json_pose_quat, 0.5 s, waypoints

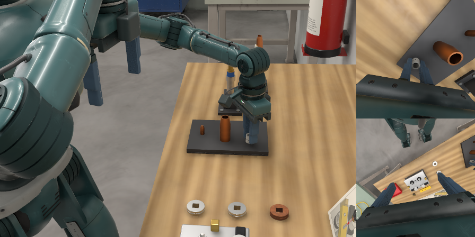R 285 -44 372, 0 0 -100, 0 100 0, 110. L 395 373 39, 0 1 -100, -71 71 0, 20. Base. Camera 667 -611 695, -38 78 -51, 91 41 -4
{"right": {"position": [0.285, -0.044, 0.372], "rotation": [0.001, 0.000, -1.000, 0.000], "gripper": 0.110}, "left": {"position": [0.395, 0.373, 0.039], "rotation": [0.002, -0.384, 0.923, 0.003], "gripper": 0.020}, "base": [0.000, 0.000, 0.000]}

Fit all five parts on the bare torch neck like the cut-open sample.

{"left": {"position": [0.391, 0.382, 0.099], "rotation": [-0.001, -0.387, 0.922, 0.000], "gripper": 0.014}, "base": [0.000, 0.000, -0.001]}
